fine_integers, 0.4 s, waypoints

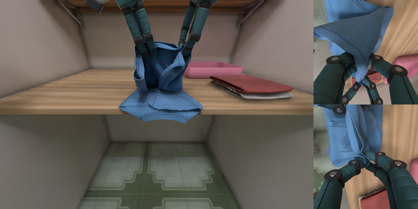R 511 -63 948, 28 19 -94, 96 -3 28, 0, tips 0 -7 147, 12 7 148, -12 5 148. L 503 35 944, 30 -29 -91, 95 12 28, 0, tips 0 7 147, 12 -5 148, -12 -6 148. Base. Head 2 28. Camera 189 3 951, 88 3 -47, 3 -100 0
51088,-6309,94792,21438,21455,5119,0,0,-715,14667,1151,669,14769,-1152,524,14790,50288,3495,94432,18364,19893,-89,0,0,730,14652,1152,-483,14776,-1152,-556,14753,0,0,0,345,4886

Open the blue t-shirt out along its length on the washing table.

51234,-6293,94825,21518,21502,5229,0,0,567,14127,1152,-252,14399,-1151,-458,14391,50637,3645,94874,18598,20058,-122,58,0,-560,14024,1152,588,14252,-1151,425,14290,6,8,0,330,4888
